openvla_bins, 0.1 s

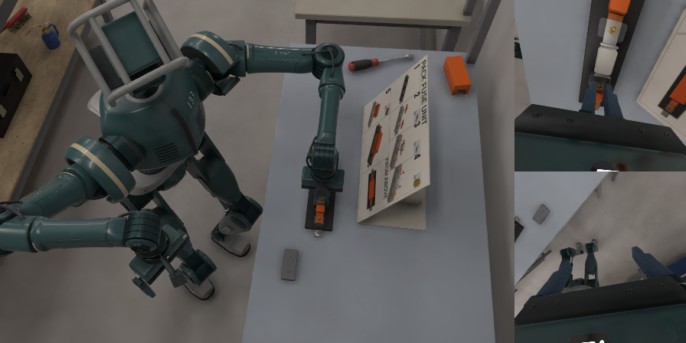R -191 214 1125, 8 50 86, -62 70 -35, 110. L 185 69 1487, 8 50 86, 98 10 -15, 14. Base. Camera 1392, -8 -50 -86

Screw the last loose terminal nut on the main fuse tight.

128 128 128 128 128 128 255 128 128 128 124 106 90 33 128 128 128
